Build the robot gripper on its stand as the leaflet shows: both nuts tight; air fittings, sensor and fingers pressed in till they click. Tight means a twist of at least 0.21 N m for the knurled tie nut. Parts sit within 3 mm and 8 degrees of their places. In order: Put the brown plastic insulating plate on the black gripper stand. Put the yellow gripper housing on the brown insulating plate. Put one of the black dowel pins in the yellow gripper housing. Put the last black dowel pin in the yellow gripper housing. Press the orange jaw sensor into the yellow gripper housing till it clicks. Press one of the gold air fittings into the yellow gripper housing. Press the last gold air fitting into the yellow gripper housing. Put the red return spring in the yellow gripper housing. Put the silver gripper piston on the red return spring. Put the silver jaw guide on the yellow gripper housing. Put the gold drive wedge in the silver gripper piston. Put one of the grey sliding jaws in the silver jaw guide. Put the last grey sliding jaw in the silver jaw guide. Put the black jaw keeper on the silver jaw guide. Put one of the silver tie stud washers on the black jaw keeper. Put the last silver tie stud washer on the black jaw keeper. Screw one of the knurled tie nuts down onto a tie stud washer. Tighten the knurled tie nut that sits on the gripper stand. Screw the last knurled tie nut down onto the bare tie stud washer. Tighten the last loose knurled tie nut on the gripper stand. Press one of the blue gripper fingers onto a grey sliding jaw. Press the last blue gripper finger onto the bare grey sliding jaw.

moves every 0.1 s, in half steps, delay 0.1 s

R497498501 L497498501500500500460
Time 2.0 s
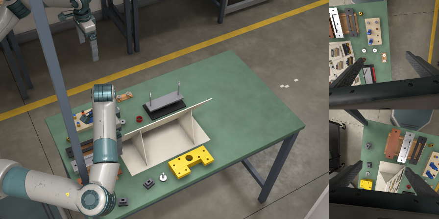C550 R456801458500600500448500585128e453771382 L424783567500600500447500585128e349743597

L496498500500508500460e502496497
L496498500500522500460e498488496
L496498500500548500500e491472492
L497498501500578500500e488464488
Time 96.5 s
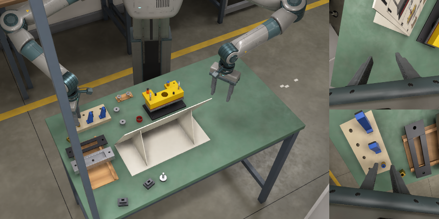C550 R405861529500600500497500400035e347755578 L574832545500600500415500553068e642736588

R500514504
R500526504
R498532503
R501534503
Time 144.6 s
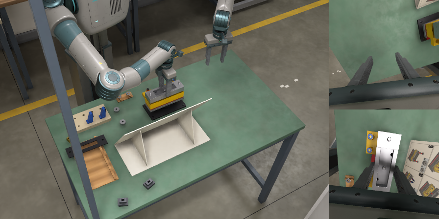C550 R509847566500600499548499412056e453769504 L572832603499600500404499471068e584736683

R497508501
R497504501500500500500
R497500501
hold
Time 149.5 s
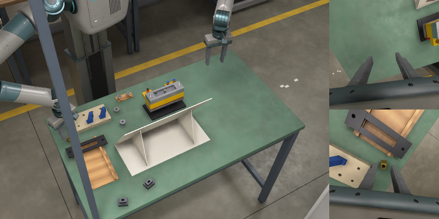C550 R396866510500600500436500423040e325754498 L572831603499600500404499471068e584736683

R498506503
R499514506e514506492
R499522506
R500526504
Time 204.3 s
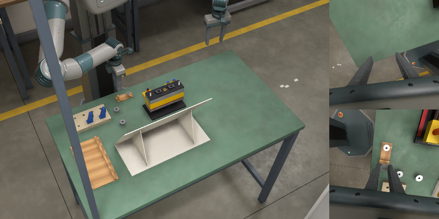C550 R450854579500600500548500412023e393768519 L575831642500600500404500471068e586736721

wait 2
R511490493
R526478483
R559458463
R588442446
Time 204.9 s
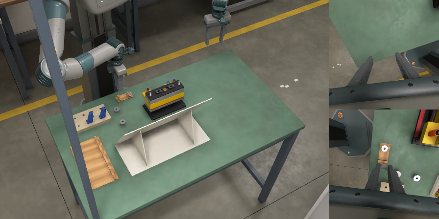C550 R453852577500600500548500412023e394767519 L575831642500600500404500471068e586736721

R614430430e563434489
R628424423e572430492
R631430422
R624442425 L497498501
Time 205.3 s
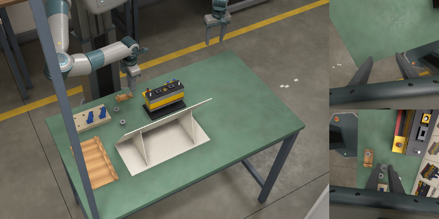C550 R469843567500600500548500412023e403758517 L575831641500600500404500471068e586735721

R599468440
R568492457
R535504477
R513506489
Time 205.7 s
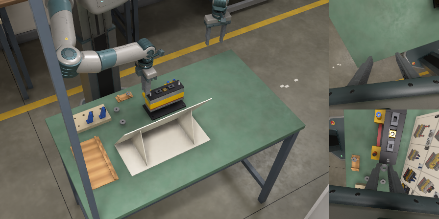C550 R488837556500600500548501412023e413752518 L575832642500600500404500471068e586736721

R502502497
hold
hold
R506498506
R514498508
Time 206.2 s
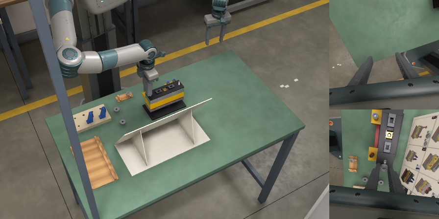C550 R489837555500600500548500412023e414753518 L575831642500600500404500471068e586736721

R515500509
R512500507500502500500
R504502505
R501504503
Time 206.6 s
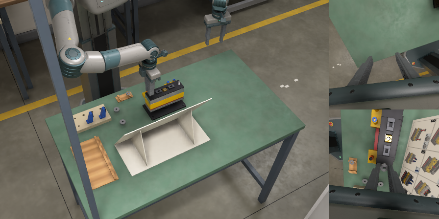C550 R491837557500600500548500412023e417753519 L575832642500600500404500471068e586736721

R497506501
R497506501
R497508501
R497508501
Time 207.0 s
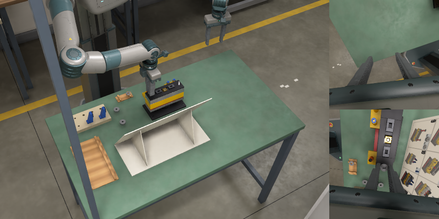C550 R492838557500600500547500412023e417754519 L575831642500600500404500471068e586736721

hold
hold
hold
hold
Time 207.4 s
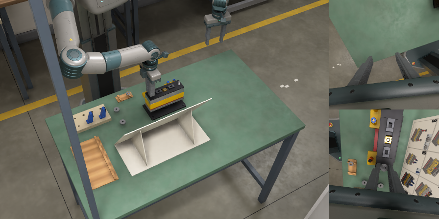C550 R492840557500600500547500412023e417754519 L575832642500600500404500471068e586736721

R496504500
R497512501
R497516501
R497516501
R497512501
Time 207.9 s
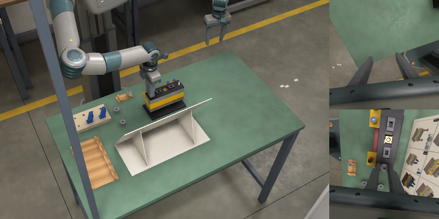C550 R492842557500600500547500412023e417755520 L575831642500600500404500471068e586736721

R497508501
hold
hold
hold
R496500500500500500515
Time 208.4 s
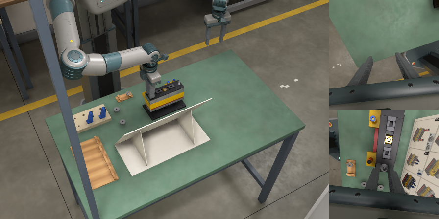C550 R492843557500600500547500412023e417757520 L575831642500600500404500471068e586736721

R496500500500500500510
hold
R497498501
R496488502
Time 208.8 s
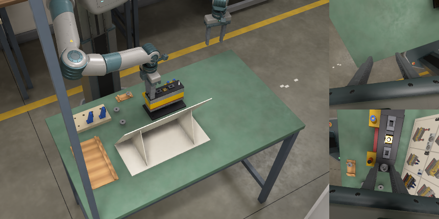C550 R492843557500600500547500412032e417757520 L575832642500600500404500471068e586736721

R493472503
R478454517
R455438541e481466489
R429460565e476478490
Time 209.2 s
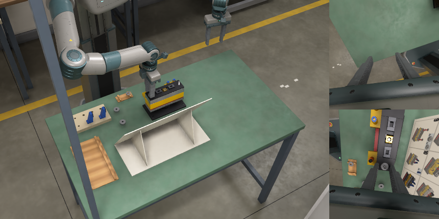C550 R491840558500600500547500412033e417755519 L575832641500600500404500471068e586736721

R412514580
R405572585500498500507
R409612583
R414626577
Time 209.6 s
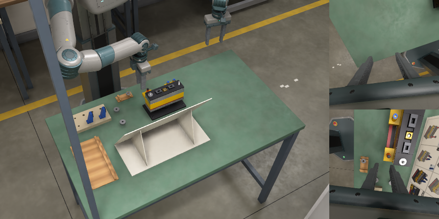C550 R479840569501600499547499412033e412756518 L575831642500600500404500471068e586736721

R420628571502500501500
R433610562e480584525
R449584546
R468552530
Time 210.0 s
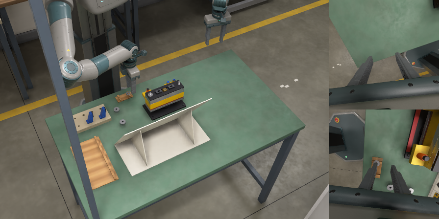C550 R466860581500600500547500412040e408772522 L575831641500600500404500471068e586736721

R482526515
hold
R496502502
hold
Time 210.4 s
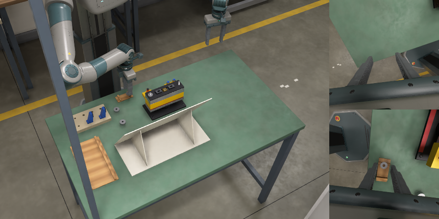C550 R462867584500600500548500412040e407777524 L575831642500600500404500471068e586736721

hold
R497506501
R497512501
R497520501500498500500
R497522501
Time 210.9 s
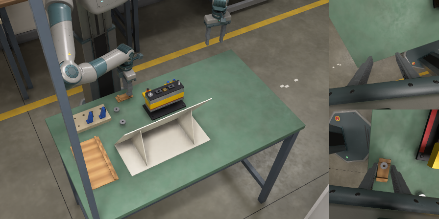C550 R462868585500600500547500412040e407778524 L575831642500600500404500471068e586736721

R497518501
R498512499
hold
R497502501
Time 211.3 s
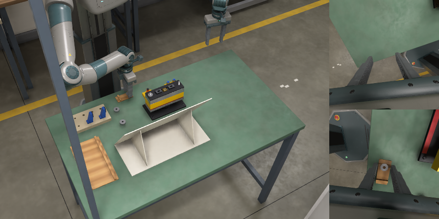C550 R462871585500600500548500412040e407780525 L575831642500600500404500471068e586736721

hold
R497500501500500500460
hold
hold
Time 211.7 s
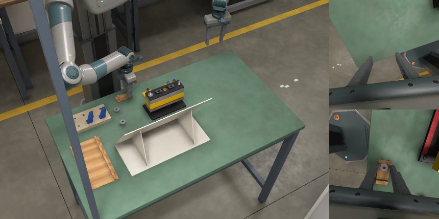C550 R462872585500600500548500412023e406780525 L575831642500600500404500471068e586736721

hold
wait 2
R497484501
R497464501
R497434501
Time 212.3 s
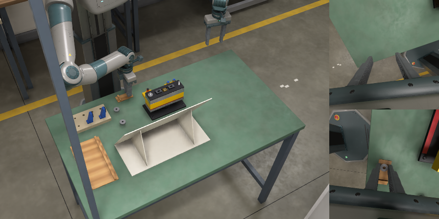C550 R462871585500600500548500412022e407780525 L575832642500600500404500471068e586736721

R497412501e511448481
R497414501
R497430501
R497458501
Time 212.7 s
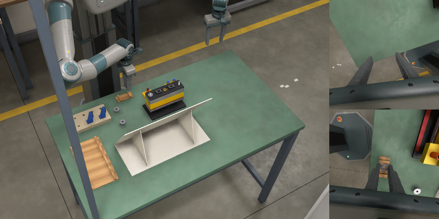C550 R462858585500600500548500412022e407773522 L575831642500600500404500471068e586736721

hold
hold
hold
hold
R510492499
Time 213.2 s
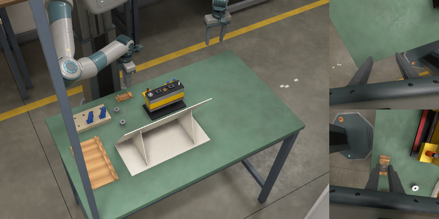C550 R462854585500600500548500412022e408770521 L575831641500600500404500471068e586736721

R524482495
R552466491
R578452486
R605438481500502500500
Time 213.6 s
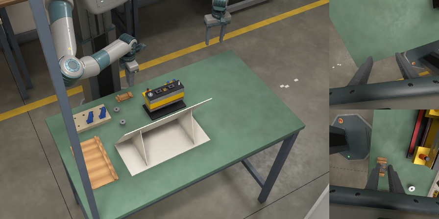C550 R467851584500600500548500412022e411768521 L575831641500600500404500471068e586736721

R623430478
R634436478
R643450476e598460526
R647468476e601470534
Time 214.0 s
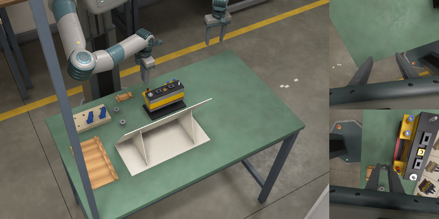C550 R488841580499600500547501412022e424761523 L575832642500600500404500471068e586736721

R648480474e599478541
R641488475498502496500
R628492476
R597494481
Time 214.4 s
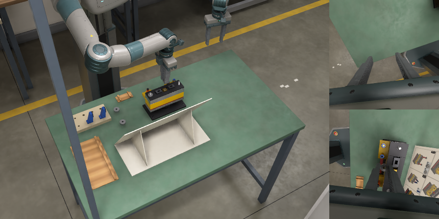C550 R512838576499600500547501412022e441757529 L575832642500600500404500471068e586736721

R567496486
R536498491
hold
hold
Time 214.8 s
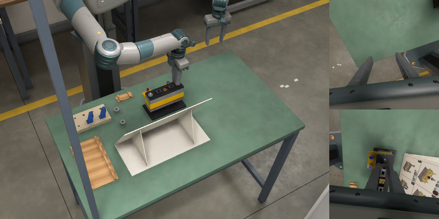C550 R524837574500600500547500412022e449756534 L575832642500600500404500471068e586735721

hold
hold
R507500509502498501500
R515500514
R517500515
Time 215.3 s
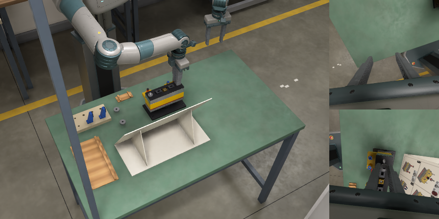C550 R524837574500600500547500412022e450756535 L575831641500600500404500471068e586735721

R512500512
R505500508
R500502504
R497504501
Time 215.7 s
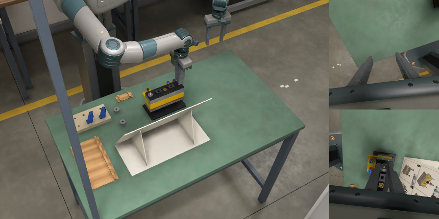C550 R527838576500600500547500412022e453757537 L575832642500600500404500471068e586736721

R497506501
R497508501
R497508501
hold
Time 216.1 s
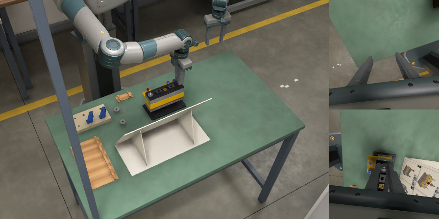C550 R527839576500600500547500412022e453757537 L575831641500600500404500471068e586735721

hold
hold
hold
R497504501
R497510501
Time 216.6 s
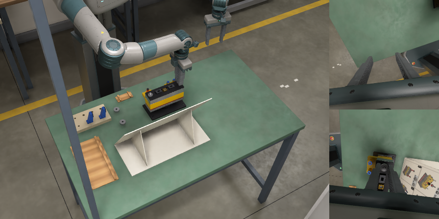C550 R527840576500600500547500412022e453758537 L575831642500600500404500471068e586736721

R497516501
R497516501
R497514501
hold
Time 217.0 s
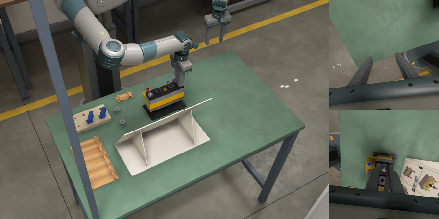C550 R527842576500600500548500412022e453759537 L575831641500600500404500471068e586736721

hold
hold
R497500501500500500515
R497500501500500500510
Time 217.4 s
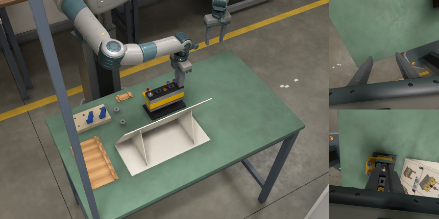C550 R527843576500600500547500412022e453760538 L575831642500600500404500471068e586735721

hold
hold
R496496500
R491484499
R481468496
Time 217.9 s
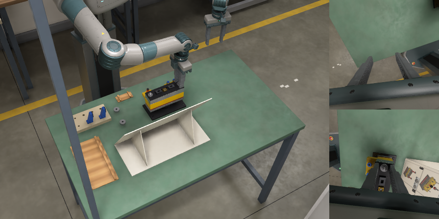C550 R527843576500600500548500412032e453760538 L575832642500600500404500471068e586736721

R457442490
R428428485
R391438477
R361464468
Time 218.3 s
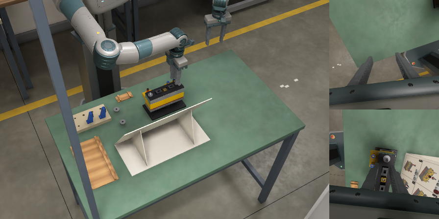C550 R522836575500600500547500412032e448755533 L575832642499600500404499471068e586736721

R339486465
R332496462502500501515
R332510462e355496451
R337526465
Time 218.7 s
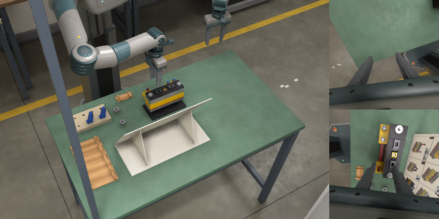C550 R498832569501600500548499412048e428753522 L575831641500600500404500471068e586736721

R352560467
R365590473
R375612475
R382620476
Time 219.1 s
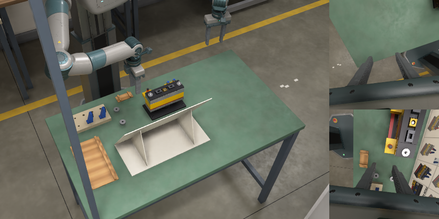C550 R474840563500600500547500412047e404756517 L575831642500600500404500471068e586736721

R389618476
R398608479e410542514
R420584485
R443560489
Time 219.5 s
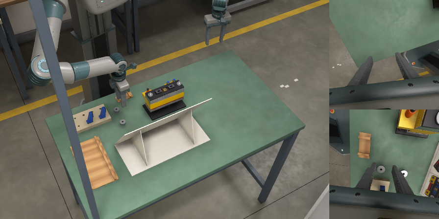C550 R454861559500600501548501412047e386765518 L575831641500600500404500471068e586736721

R468534495
hold
hold
hold
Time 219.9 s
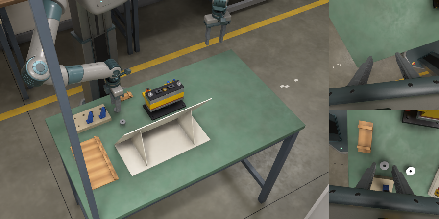C550 R448867558500600500548500412047e379768520 L575831641500600500404500471068e586736721

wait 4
R499498502
hold
hold
R500508500
R500518500498500499500
R500528500
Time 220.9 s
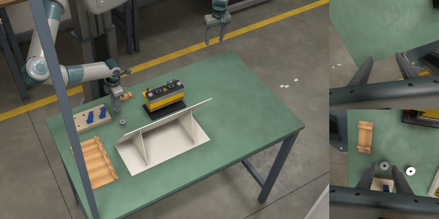C550 R449867558500600500548500412047e379768520 L575831641500600500404500471068e586736721

R498530499
R498526499
R498518499
hold
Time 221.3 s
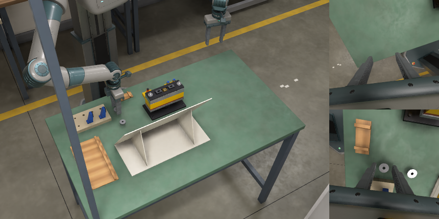C550 R449872557500600500547500412047e380771521 L575831641500600500404500471068e586736721

hold
hold
R499500502500500500460
R497500501500500500460
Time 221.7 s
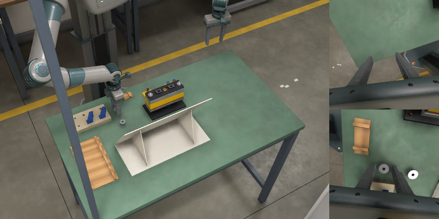C550 R449873557500600500548500412047e380771521 L575831641500600500404500471068e586736721

R497500501500500500460
R497498501
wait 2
R499484502
R499464502
